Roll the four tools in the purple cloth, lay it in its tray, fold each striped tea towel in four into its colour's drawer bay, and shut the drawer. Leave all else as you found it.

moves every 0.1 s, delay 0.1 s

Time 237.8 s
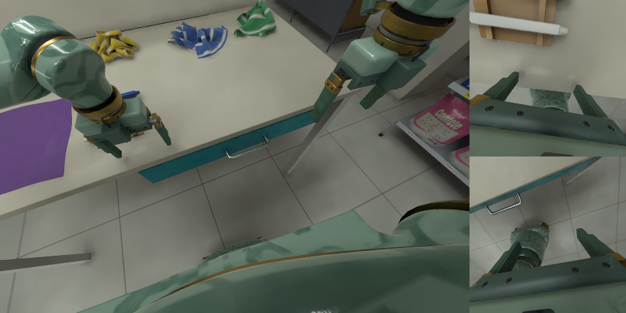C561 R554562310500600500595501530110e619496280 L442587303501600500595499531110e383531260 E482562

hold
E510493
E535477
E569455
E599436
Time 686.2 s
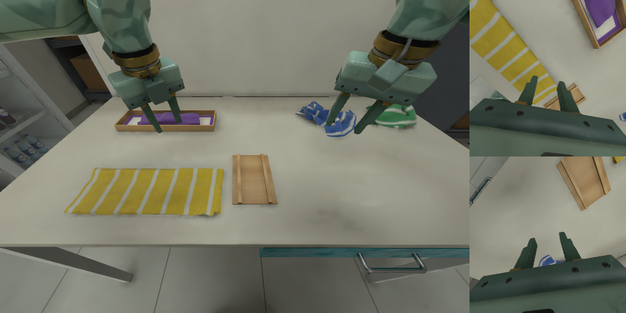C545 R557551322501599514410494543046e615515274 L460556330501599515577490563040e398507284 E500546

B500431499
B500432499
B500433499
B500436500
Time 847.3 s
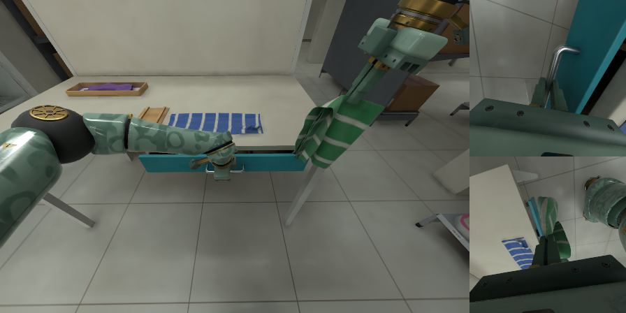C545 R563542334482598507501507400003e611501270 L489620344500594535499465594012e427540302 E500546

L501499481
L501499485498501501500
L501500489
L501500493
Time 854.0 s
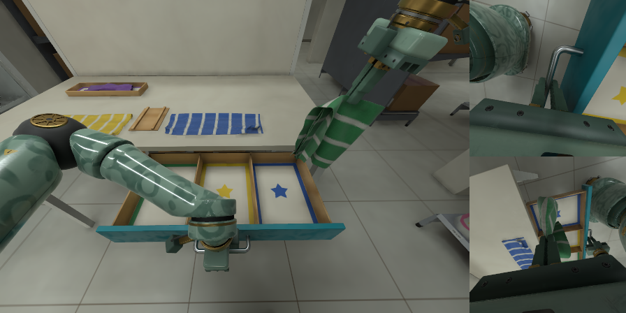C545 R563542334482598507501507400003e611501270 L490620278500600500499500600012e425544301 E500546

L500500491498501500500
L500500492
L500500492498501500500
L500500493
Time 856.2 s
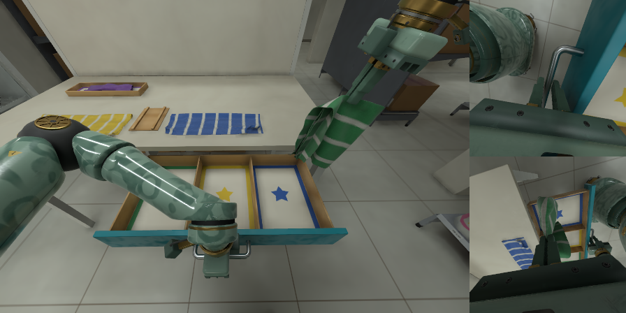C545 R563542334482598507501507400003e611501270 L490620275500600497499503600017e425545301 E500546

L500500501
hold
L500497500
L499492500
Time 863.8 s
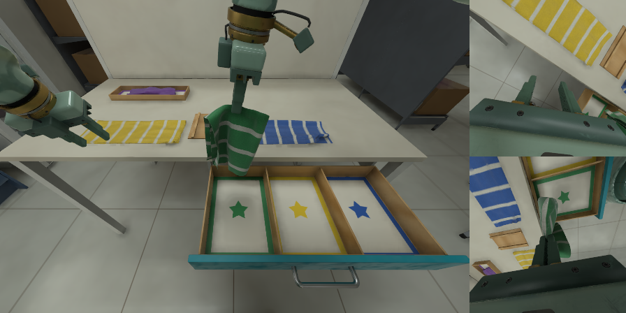C545 R500545329486599507501507400003e570496289 L409567330500593536594487532045e367522252 E500546

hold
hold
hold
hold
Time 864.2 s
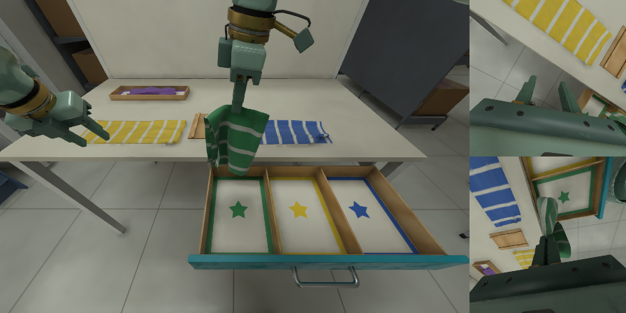C545 R500545329486599507501507400003e570496289 L409567330500593536594487532045e367522252 E500546

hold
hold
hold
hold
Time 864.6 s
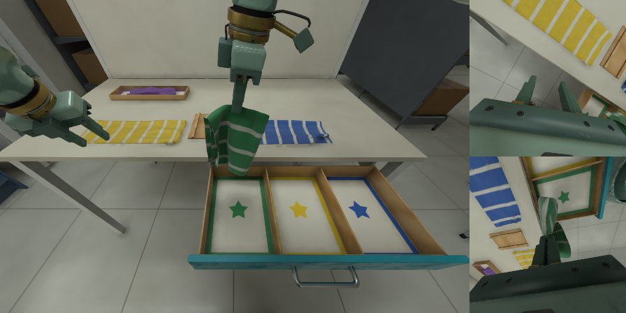C545 R500545329486599507501507400003e570496289 L409567330500593536594487532045e367522252 E500546

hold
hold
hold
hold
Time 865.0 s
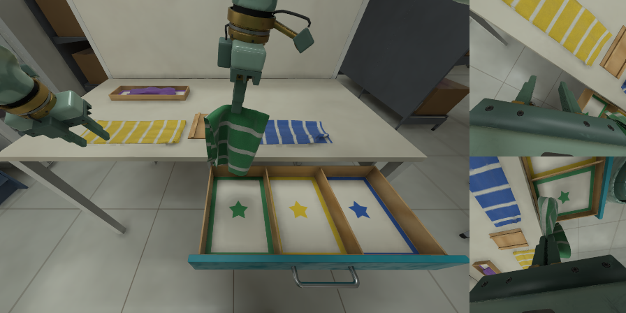C545 R500545329486599507501507400003e570496289 L409567330500593536594487532045e367522252 E500546

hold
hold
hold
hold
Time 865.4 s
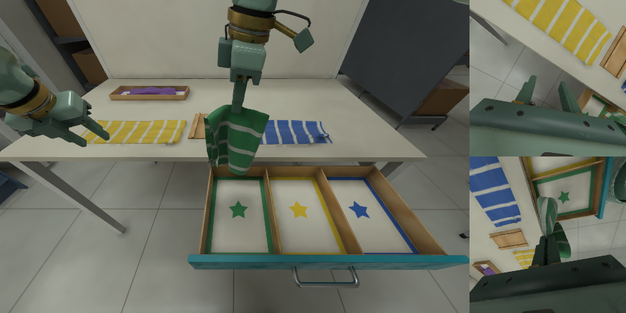C545 R500545329486599507501507400003e570496289 L409567330500593536594487532045e367522252 E500546

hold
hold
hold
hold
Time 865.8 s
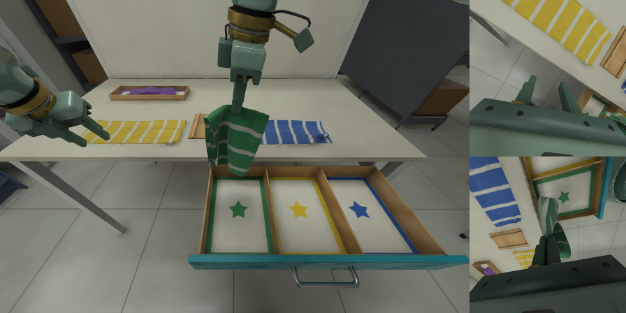C545 R500545329486599507501507400003e570496289 L409567330500593536594487532045e367522252 E500546

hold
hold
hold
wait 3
L504498499498498497504
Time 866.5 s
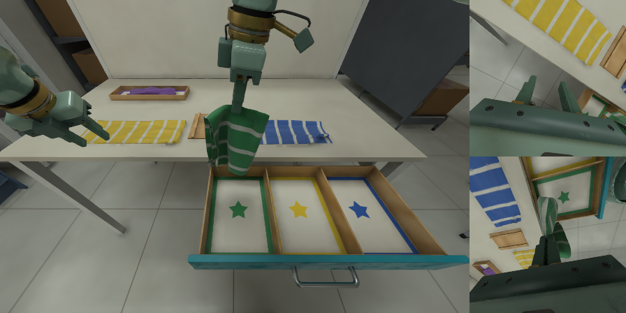C545 R500545329486599507501507400003e570496289 L409567330500593536594487532045e367522252 E500546

L509497498497496494500
L512496498496496493500
L512495498495495492500
L513495498494494491500
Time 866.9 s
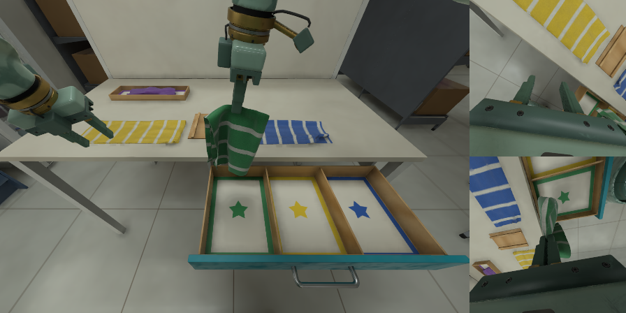C545 R500545329486599507501507400003e570496289 L413565330506595532591482537049e368521253 E500546

L515495498494494490500
L516495498494494490500
L516495498493493489503
L517494498493492488500
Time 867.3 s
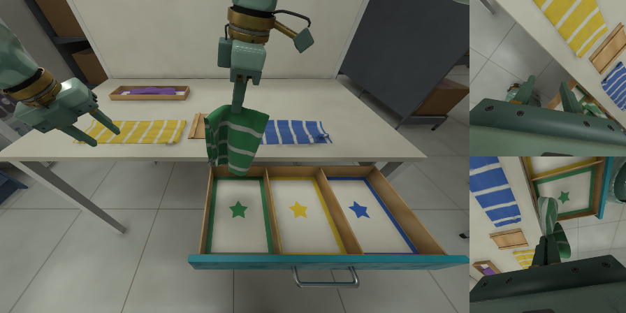C545 R500545329486599507501507400003e570496289 L419564329517596524584473548049e370520256 E500546

L518493497493492488504
L519494496492492488500
L520493497492492487500
L520494497492492486500
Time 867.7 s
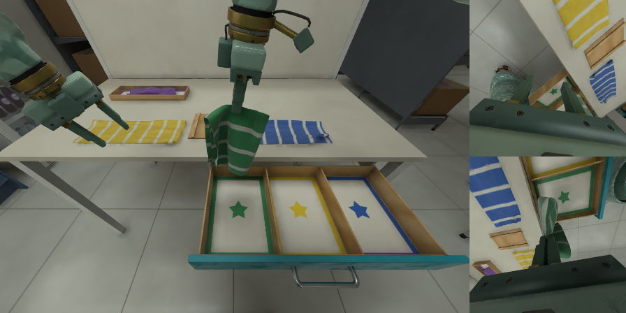C545 R500545329486599507501507400003e570496289 L427561328532594516571465561055e371521259 E500546

L520493498492491486504
L521493497492491486500
L522492497492491486500
L521493497492491485500
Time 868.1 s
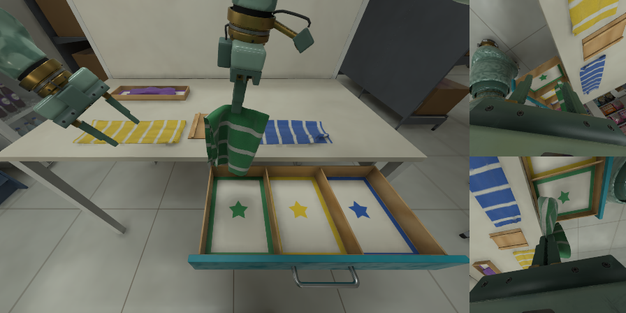C545 R500545329486599507501507400003e570496289 L436559327548587510555461574059e371522261 E500546

L521493498492491485504
L521493498491491485500e500504502
L521492498491491486500e500503501
L521492497492491486500e499505500
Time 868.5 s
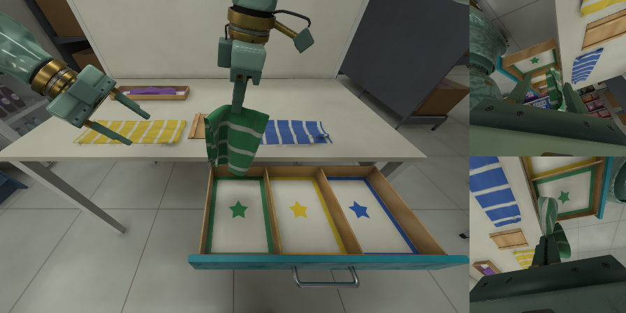C545 R500545329486599507501507400003e570496289 L446555326566574507533462586063e372525262 E500546

L521492497492491485504
L521493497492491485500
L520493497491491486500
L519493496492491487500
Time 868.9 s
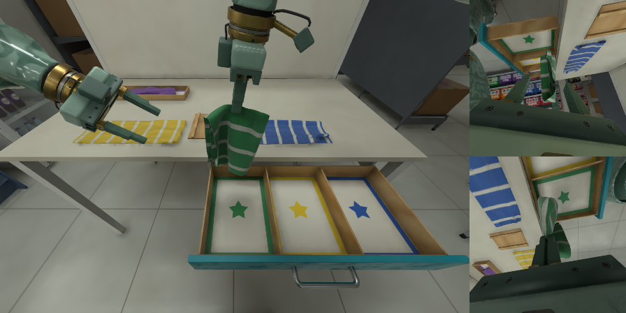C545 R500545329486599507501507400003e570495289 L455552325579560508514469594067e371528262 E500546

L519493497492491487504
L519493497493492487500
L519493497493492487500
L518494497493493488500
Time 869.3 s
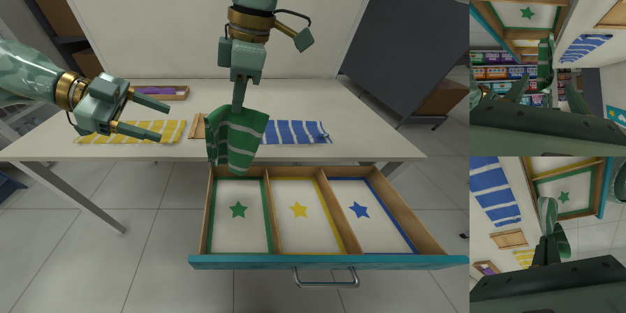C545 R500545329486599507501507400003e570495289 L463550324588546513497479598071e370531261 E500546

L517494497493493488503
L516494497494493489500
L515494498494493490500
L514495498495494490500
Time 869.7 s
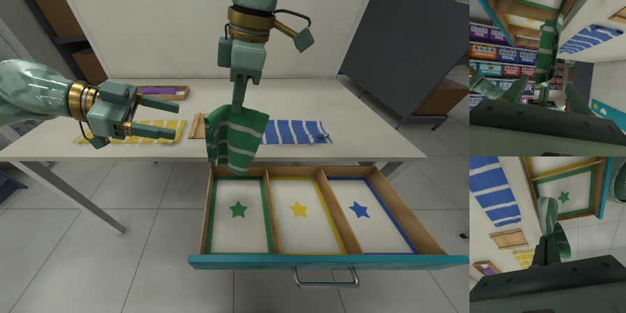C545 R500545329486599507501507400003e570495289 L469548324592534518485489598074e370533261 E500546

L513496497495495491500
L511496497496495492500
L509497498496496493505
L505498498
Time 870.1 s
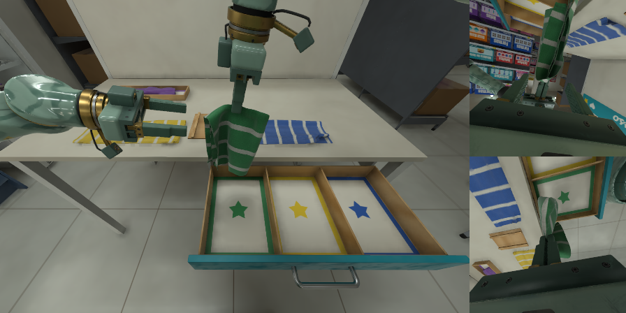C545 R500545329486599507501507400003e570495289 L474546323594524523477498597075e370535261 E500546

L502499499499499499497
hold
hold
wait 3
L506501501
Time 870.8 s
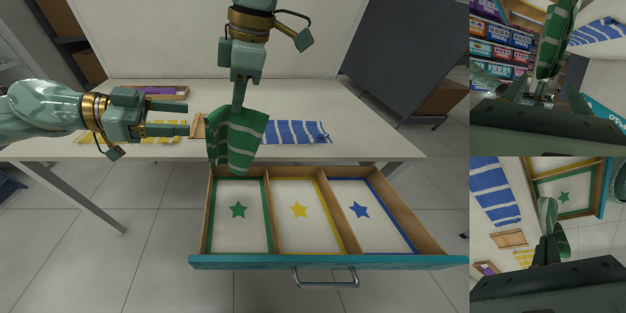C545 R500545329486599507501507400003e570495289 L475546323594522524475500597076e370536261 E500546

L513502502500500500503
L518503504e508496514
L519503505501500500493e509495515
L520504505e512495517
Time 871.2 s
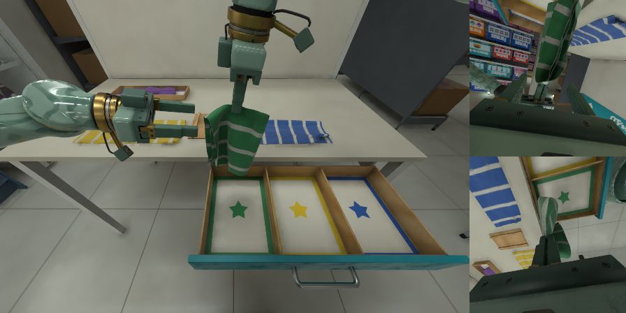C545 R500545329486599507501507400003e570495289 L480547324595523524476500597079e372535265 E500546

L520504505
L516502504
L511501502500500500489
L505500501
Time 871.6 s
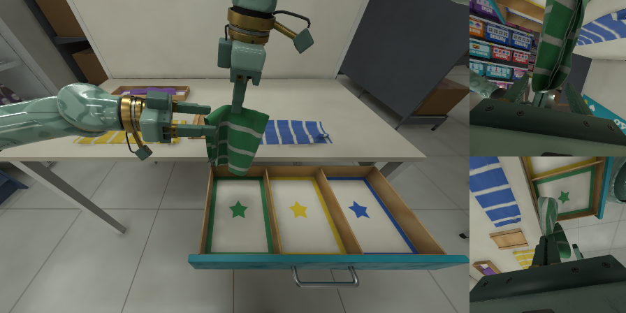C545 R500545329486599507501507400003e570496289 L488549327595522524476500597061e377534273 E500546

L501499500500500500482
L500499500500501500500
L501499500500502500490
L501499500500503500490
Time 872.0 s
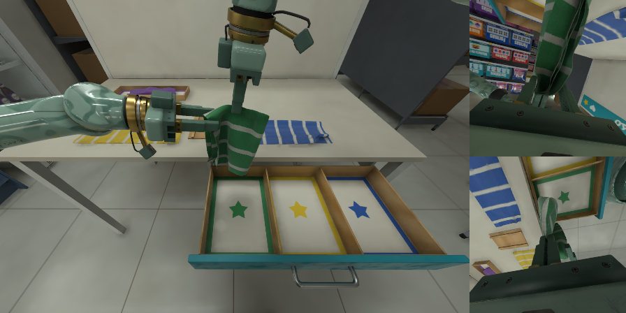C545 R500545329486599507501507400003e570496289 L489549327595522523477500597033e378534273 E500546

L500498500500503500490
L499499500500503500490
L500499499500502500490
L501499499500502500490
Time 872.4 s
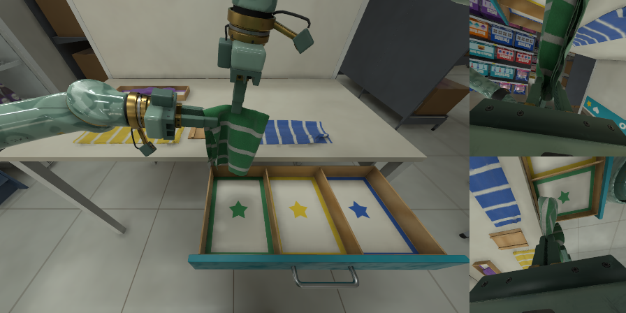C545 R500545329486599507501507400003e570496289 L489549327596522519481500598013e378535274 E500546

L501499499500501500493
L500499500500500500493
hold
hold
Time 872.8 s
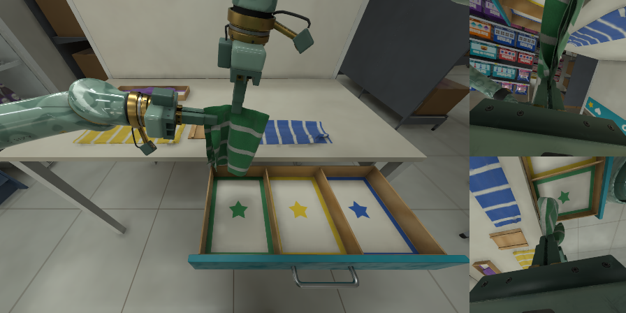C545 R500545329486599507501507400003e570496289 L489549327596522517482500598004e379536274 E500546

hold
hold
hold
hold
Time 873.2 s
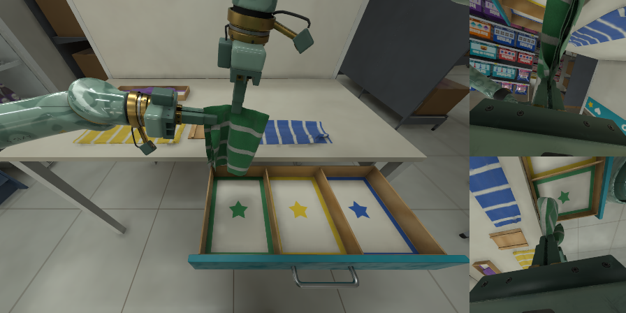C545 R500545329486599507501507400003e570496289 L489549327596522518482500598004e379535274 E500546

hold
hold
hold
hold
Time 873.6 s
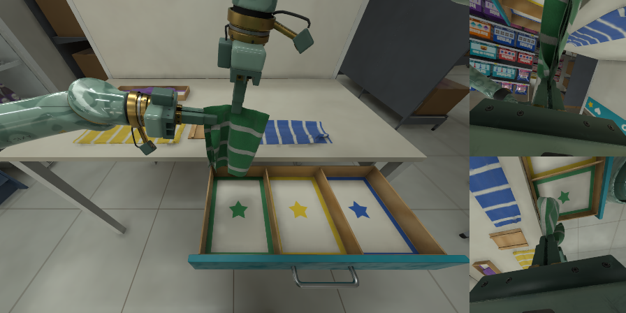C545 R500545329486599507501507400003e570496289 L489549327596522518482500598004e379535274 E500546

hold
L500499500500502499500
L500498501500505499500
L500497502500506500500
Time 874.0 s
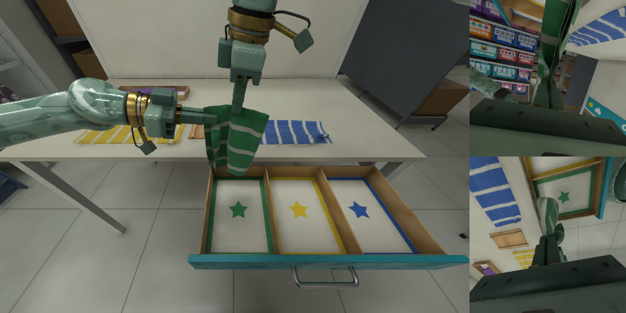C545 R500545329486599507501507400003e570496289 L489548328596522517483500599004e379536275 E500546

L499496503501507499500
L499496502500507499500
L499496502500507499500
L499496502500506499500
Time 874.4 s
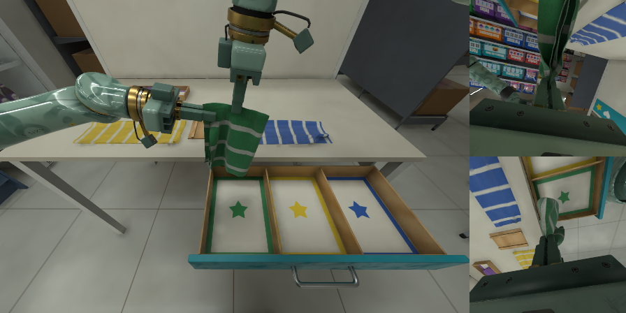C545 R500545329486599507501507400003e570496289 L489547329598521507493500600004e381538277 E500546

L500497502500505499500
L500498501
hold
hold
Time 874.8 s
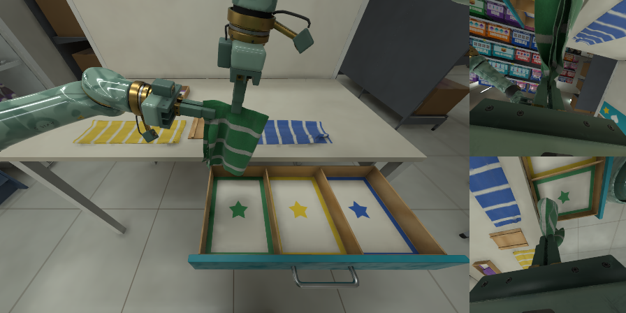C545 R500545329486599507501507400003e570496289 L489546330598520500500500600004e383539279 E500546

hold
hold
hold
hold
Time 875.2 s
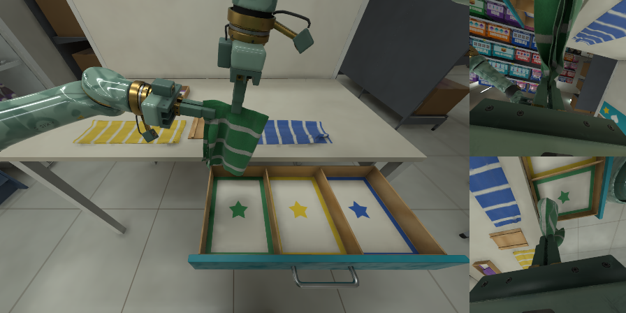C545 R500545329486599507501507400003e570496289 L489546330598520500500500600004e383539279 E500546

R501502500500500499500 L500503500
R502505501500500497500 L500507501
R502509502499501496500 L500511502501500501500
R502511502499501495500 L500512503
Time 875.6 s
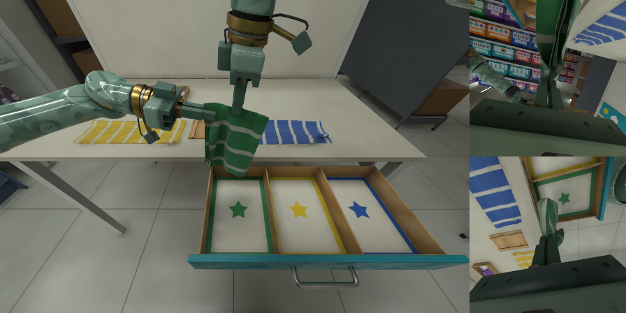C545 R500547330488599507501507400003e569496289 L489549330598520500500500600004e383540280 E500546

R503512502499501494500 L501513503500500501500
R504513502500501493500 L502514503
R504514503500501492500 L502514503500500501500
R503514504499501492500 L501515504
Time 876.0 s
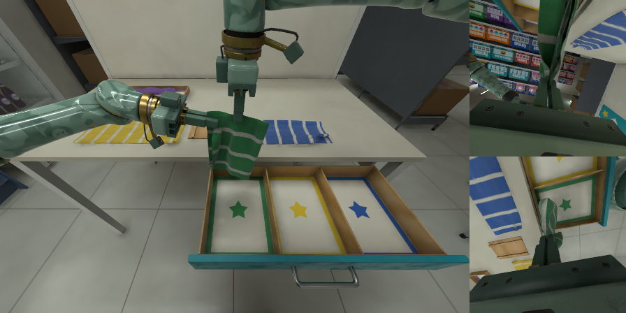C545 R501552331497600506500506400003e565497290 L490555332598522500500500600004e384543281 E500546

R503514504499501493500 L501515503500500501500
R503513503499501493500 L501514503
R503511502500501494500 L501513502500500501500
R502510502500501495500 L500511502
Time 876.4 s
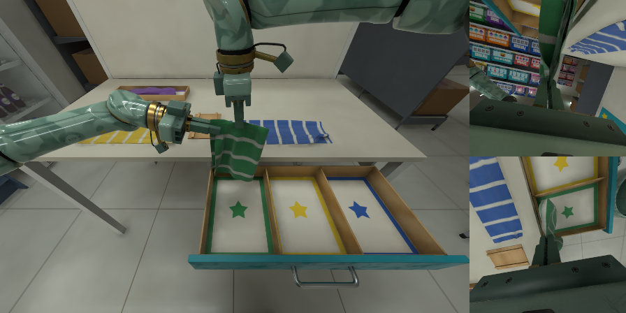C545 R502559333508600504500504400003e558499292 L491562333597523500500500600004e386546282 E500546

R502507501500500496500 L500510502500500501500
R501505500 L501508502
R501502499500500499500 L500504501
R501500499
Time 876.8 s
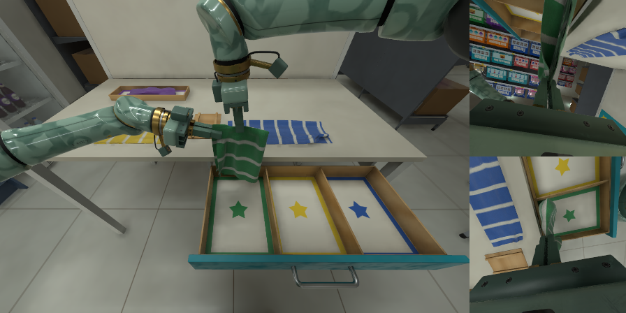C545 R503561333512599504500504400003e557500292 L491565334597524500500500600004e387548283 E500546

L499500499
hold
hold
hold
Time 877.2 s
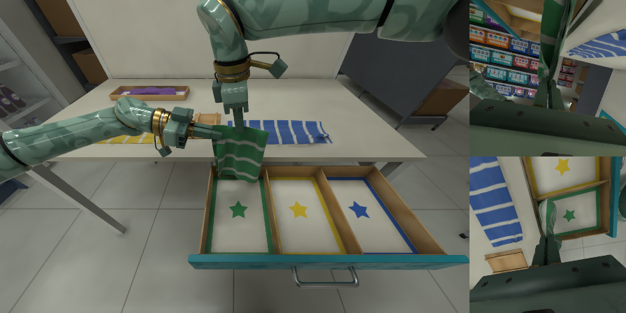C545 R503561333512599504500504400003e557500292 L491565334597524500500500600004e387548283 E500546

hold
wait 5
R498504501 L496505500
R495511502 L493511502
R492517503 L491516504
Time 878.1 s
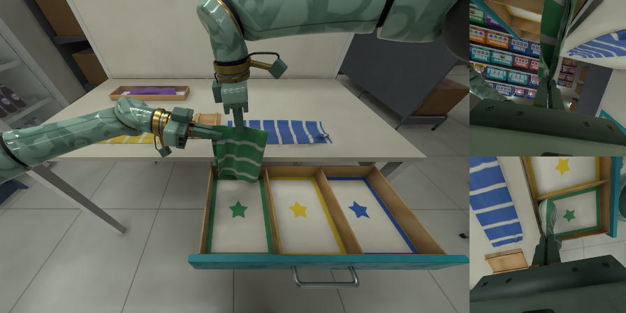C545 R502563334511599504500504400003e555501293 L490567335597524500500500600004e387549282 E500546

R492519503 L491518504e499506499
R493520503 L492520504
R494520503 L493520503
R497519501 L495519501
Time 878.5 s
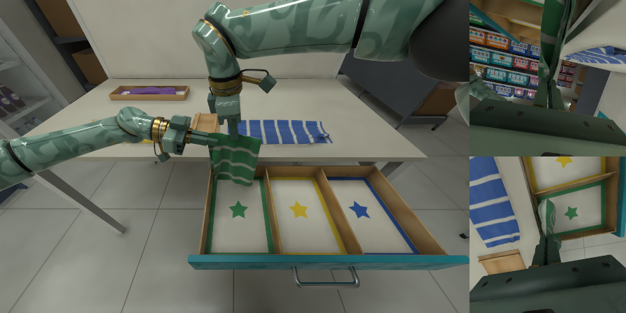C545 R499571335512599504500504400003e552506295 L487575336597524500500500600004e387552282 E500546

R499518499 L497517499
R500516499 L499516499
R501515498 L500514498
R503514496 L502513496501500500500
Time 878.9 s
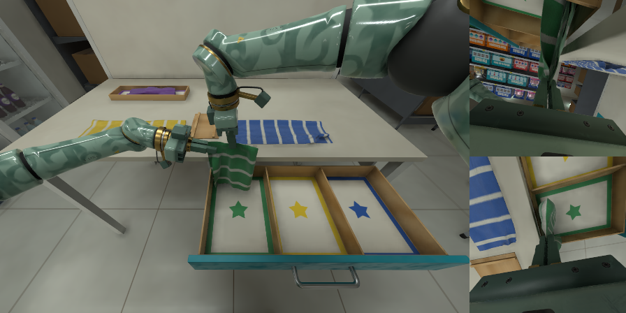C545 R498578335512599504500504400003e552509297 L486581336597524500500500600004e388555281 E500546

R506512494501500500500 L505512493502500500500
R509511491502500500500 L509511491502500500500
R511511489503501499500 L510510489503500500500
R511509486504500499500 L511509487503500501500
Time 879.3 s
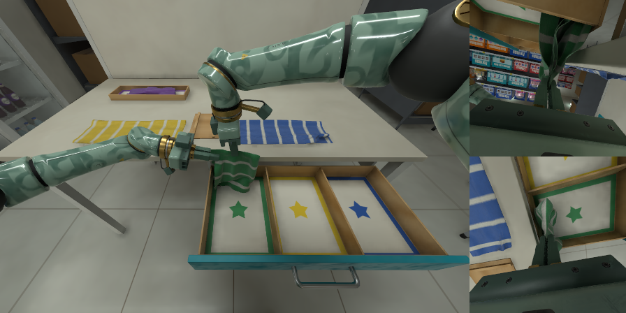C545 R500583333512599505500505400003e556511298 L488587334597523500500498600004e388559281 E500546

R510508484503500500500 L510508485504500500500
R508508483503500500500 L508508483504500500500
R506508482503500500500 L505508482504500500500
R504509481504500500500 L501510481503500500500
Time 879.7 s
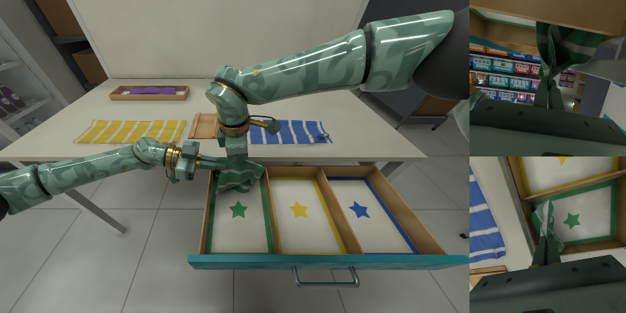C545 R504587327512599510500511401003e562510297 L493591328597524502500492600004e387562279 E500546

R502511480504501500500 L499511480504500500500
R500512479503501500500 L498512479504500500500
R499511479503500499500 L498511480504500500500
R500509483503500499500 L499509484503500500500e495502492
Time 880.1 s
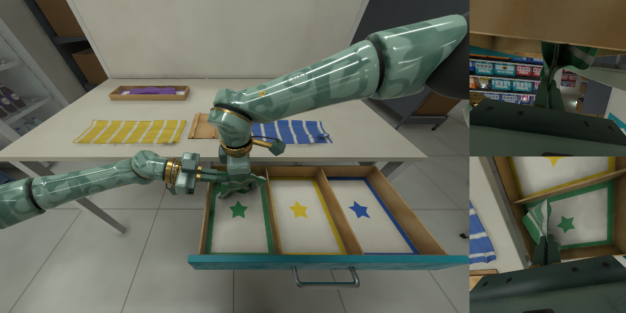C545 R505592319512598516499516401003e564510297 L493596320597524503500487599004e385565275 E500546

R500506488 L499507489
R501503493501500500500 L499503494
L499501498
hold
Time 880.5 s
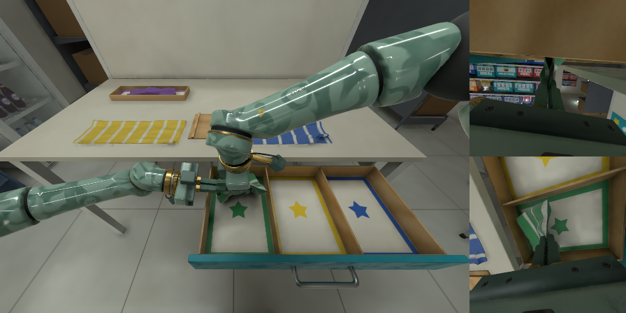C545 R505595314512597519500519402003e563510297 L493599315597523504500484599004e383566272 E500546

hold
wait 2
R500497496 L499497496501500500500
R500495492501501500500 L499495492502500500500
R500494487502500500500 L499494488503500500500
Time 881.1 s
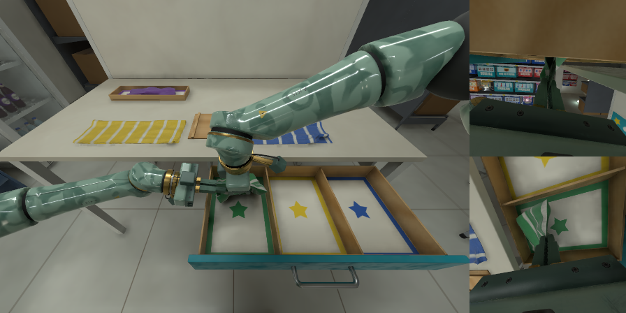C545 R504595312512597520499520402003e563510297 L493598314597523504500483599004e382566271 E500546

R500494485503500499500 L499494486503500500500
R500494485503500499500 L499495485502500500500
R500496485503500500500 L499496486502500500500
R500498485502500500500 L500498487503500500500
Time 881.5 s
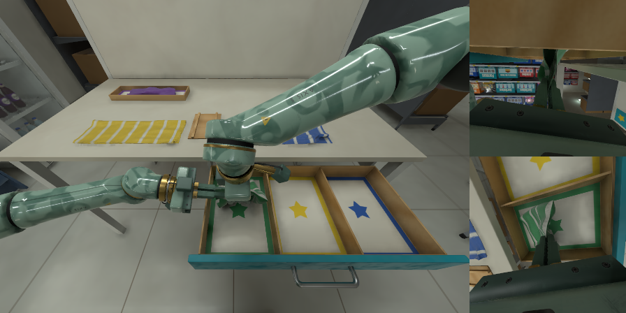C545 R504593306512596524500524403003e563507296 L493596308597523505500479598004e380564269 E500546

R500500487502501499500 L500500487503500500500
R500502488502501499500 L499502487503500500500
R500503488503500500500 L500503487
R500504488 L500504488502501500500
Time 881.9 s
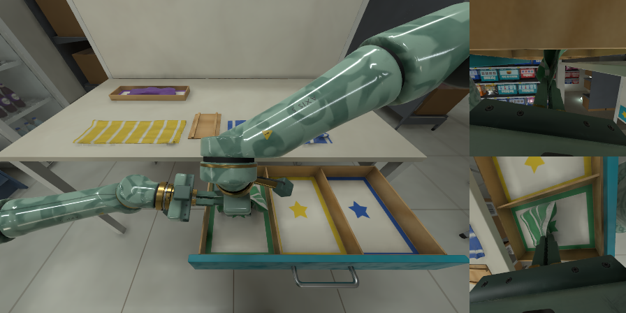C545 R504593302512596527499527404003e561506296 L492597303597523506500476597004e378565267 E500546

R500505488502500500500 L500505489502500500500
R499507489502500500500 L500507490502500500500
R499509490503500500500 L500510489502500500500
R499512490 L499512490502500500500
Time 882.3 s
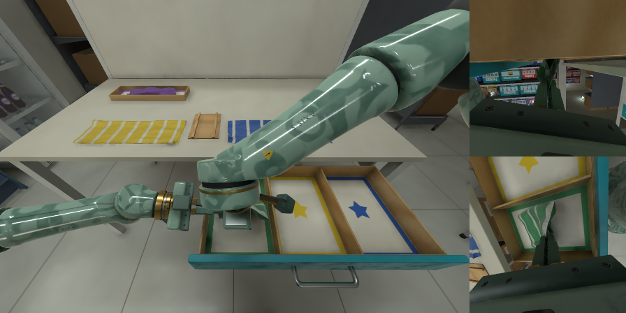C545 R504597297512594530499531405003e557507296 L492601298597523507500473596004e377567263 E500546

R499513491502500500500 L499513491502500500500
R500512493 L499512494
R500509494501500500500 L500509495501500500500
L500504497
